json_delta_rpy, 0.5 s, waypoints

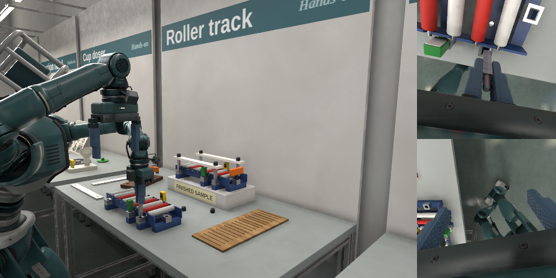R 358 -360 340, 0 0 -100, -73 -68 0, 110. L 412 -71 110, 0 0 -100, 51 -86 0, 11. Base. Camera 415 -1147 468, 22 97 -13, 97 -22 1

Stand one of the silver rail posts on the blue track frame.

{"left": {"position": {"x": -0.2, "y": 2.3, "z": -7.3}, "rotation": {"roll": 0.5, "pitch": 0.1, "yaw": -0.5}, "grip": 0.00}, "base": {"forward": 0.1, "left": -0.2, "turn_left": 0.0}}
